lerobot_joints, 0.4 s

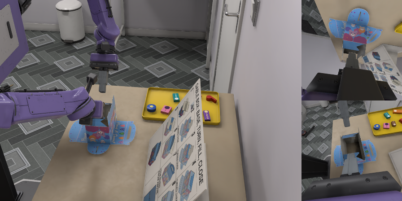R joints 112 51 48 119 -35 -33 124, 419 -62 137, -3 70 -71, 100 4 0, 0. L joints 138 21 13 123 60 -32 48, 414 76 137, 3 -71 -71, 100 4 0, 0. Torso joints 771. Base. Camera 706 -917 837, -10 80 -59, 99 12 0
{"right_j1.pos": 112.3, "right_j2.pos": 50.7, "right_j3.pos": 47.6, "right_j4.pos": 118.9, "right_j5.pos": -34.6, "right_j6.pos": -33.4, "right_j7.pos": 124.3, "right_grip.pos": 0, "left_j1.pos": 138.0, "left_j2.pos": 20.5, "left_j3.pos": 13.2, "left_j4.pos": 122.8, "left_j5.pos": 59.6, "left_j6.pos": -31.5, "left_j7.pos": 48.5, "left_grip.pos": 0, "t1.pos": 770.5, "forward.pos": 0.0, "left.pos": 0.0, "turn_left.pos": 0.0}

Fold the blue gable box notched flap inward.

{"right_j1.pos": 116.1, "right_j2.pos": 45.5, "right_j3.pos": 46.1, "right_j4.pos": 118.4, "right_j5.pos": -34.8, "right_j6.pos": -33.9, "right_j7.pos": 129.7, "right_grip.pos": 43, "left_j1.pos": 135.6, "left_j2.pos": 23.4, "left_j3.pos": 12.7, "left_j4.pos": 121.8, "left_j5.pos": 59.4, "left_j6.pos": -32.8, "left_j7.pos": 46.2, "left_grip.pos": 43, "t1.pos": 770.6, "forward.pos": 0.0, "left.pos": 0.0, "turn_left.pos": 0.0}
